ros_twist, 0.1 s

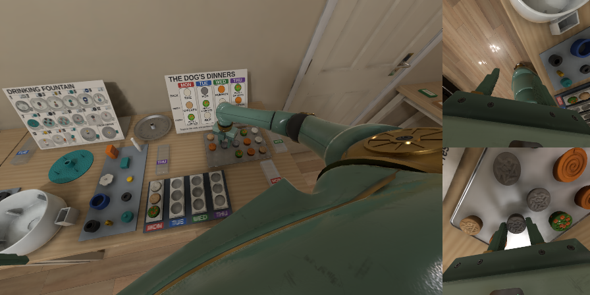R 484 -311 32, 0 0 -100, -86 -52 0, 39. L 349 432 160, 0 0 -100, 40 -91 0, 69. Base. Camera 94 -40 637, 50 -32 -80, -54 -84 0

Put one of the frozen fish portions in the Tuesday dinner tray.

right_twist: {linear: {x: -0.015, y: 0.058, z: 0.103}, angular: {x: 0.00, y: -0.01, z: 0.17}}
right_gripper: {position: 0.035}
left_twist: {linear: {x: 0.000, y: 0.000, z: 0.000}, angular: {x: 0.00, y: 0.00, z: 0.00}}
left_gripper: {position: 0.069}
cmd_vel: {linear: {x: 0.000, y: 0.000}, angular: {z: 0.00}}
